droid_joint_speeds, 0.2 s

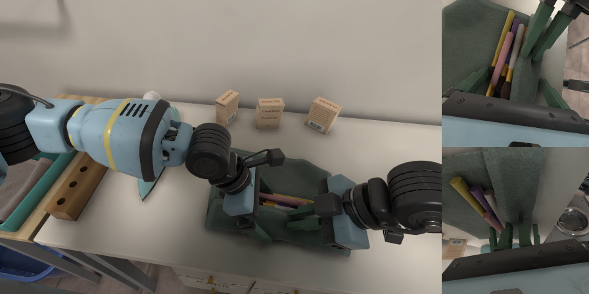R joints 134 52 -125 131 -97 31 -14, 397 -109 857, 10 57 -82, -99 1 -12, 13. L joints 112 25 -99 111 84 -47 -4, 415 -52 841, -3 -56 -83, -100 0 4, 108. Torso joints 379. Base. Head 9 49. Camera 201 12 1279, 65 10 -75, 15 -99 0

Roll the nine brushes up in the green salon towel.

[0.00, -0.01, 0.00, 0.04, -0.13, 0.02, 0.12, 0.94, 0.00, 0.00, 0.00, 0.00, 0.00, 0.00, 0.00, 0.02, 0.000, 0.000, 0.000, 0.00, 0.00, 0.00]
